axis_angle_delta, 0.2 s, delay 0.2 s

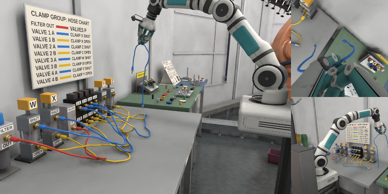R 760 -183 430, 44 -9 -89, -18 -98 1, 16, tips 0 -10 149, -20 6 93, 17 23 147, -6 8 148, 12 4 124. Base. Camera 160 1069 393, 40 -89 -22, -91 -41 1

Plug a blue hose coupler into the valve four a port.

position: 0.2 -0.3 0.0; rotation: 0.39 -0.28 -0.88 1.7; gripper: 0.1; thumb: 0.0 0.5 -0.3; index: 0.0 0.0 0.0; middle: 0.0 0.0 0.0; ring: 0.2 -0.4 -0.2; little: 0.1 0.1 -0.2
